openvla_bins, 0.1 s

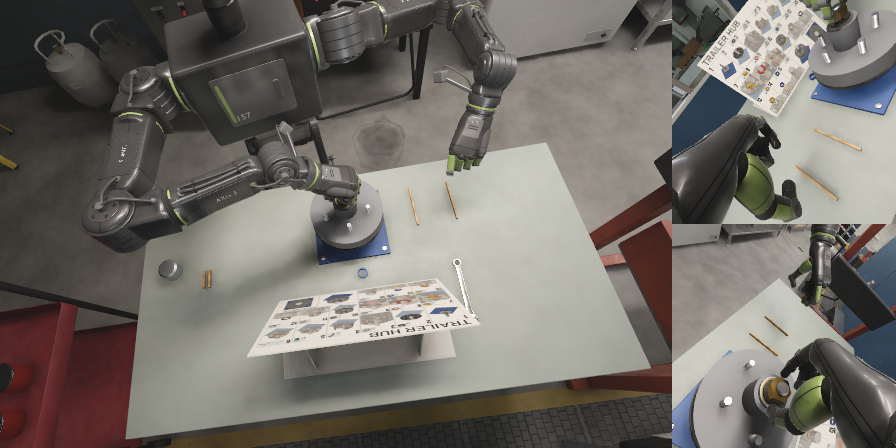R 16 -69 814, 12 40 91, 97 -22 -3, 24, tips 15 19 124, 15 74 125, 7 43 73, -10 40 64, -21 39 58. L 292 -152 848, 12 40 91, 39 -86 32, 27, tips 16 -18 107, 16 -76 108, 7 -43 74, -10 -40 66, -21 -39 60. Base. Camera 1761, -11 -40 -91

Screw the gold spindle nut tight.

128 128 129 125 116 102 64 128 128 128 128 128 128 128 128 128 128 128 128 128 128 128 128 128 128 128 128 128 74 128 128 128 128 128 128 128 128 128 128 128 128 128 128 128 128 128 128
